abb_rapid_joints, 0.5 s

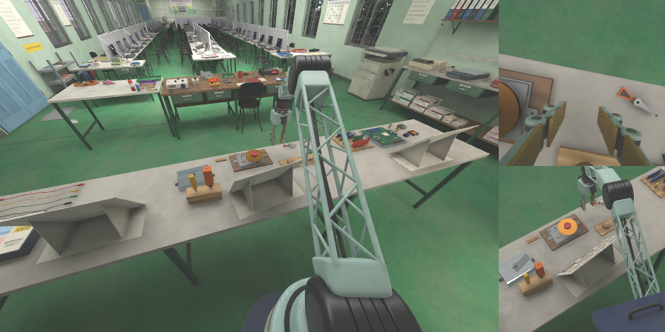R joints 18 64 59 0 58 -22, 999 -322 95, -1 0 -100, 6 -100 0, 62. Torso joints 155. Camera 60 186 810, 70 -21 -68, -29 -96 0
MoveAbsJ [18.3,63.9,58.6,-0.2,57.9,-21.6], vmax, fine, tool0;
g_MoveTo 61.9;
Set_torso [155.0];

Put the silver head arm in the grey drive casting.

MoveAbsJ [22.0,68.6,48.4,-0.5,62.4,-68.7], vmax, fine, tool0;
